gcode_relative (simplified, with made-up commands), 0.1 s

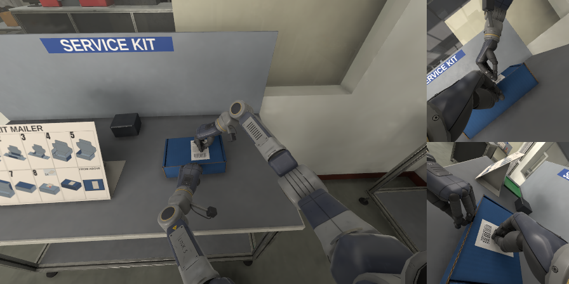R 609 18 939, 2 14 -99, 11 98 14, 0, tips 14 50 121, 22 51 125, 4 51 124, -12 51 121, -28 53 109. L 514 35 902, 65 -15 -74, -72 16 -67, 0, tips 13 -60 117, 21 -44 123, 3 -49 125, -12 -49 121, -27 -53 110. Base. Camera 114 -4 1473, 71 -3 -71, -5 -100 0

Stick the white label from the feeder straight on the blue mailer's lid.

T1 G91 G1 X0.3 Y-5.6 Z0.0
T2 M100 (thumb) 0.0 1.4 1.8
